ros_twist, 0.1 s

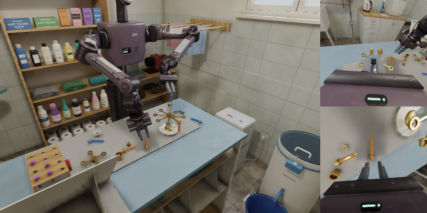R 643 -242 913, 10 23 -97, 37 89 25, 25. L 532 28 1046, 83 -39 -40, -39 -92 9, 14. Base. Camera 1290 -660 1521, -68 54 -49, 62 79 1

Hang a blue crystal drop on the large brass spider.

right_twist: {linear: {x: -0.002, y: -0.018, z: -0.038}, angular: {x: -0.01, y: 0.01, z: -0.25}}
right_gripper: {position: 0.025}
left_twist: {linear: {x: 0.001, y: -0.015, z: -0.034}, angular: {x: 0.17, y: -0.32, z: 0.02}}
left_gripper: {position: 0.007}
cmd_vel: {linear: {x: 0.000, y: 0.000}, angular: {z: 0.00}}
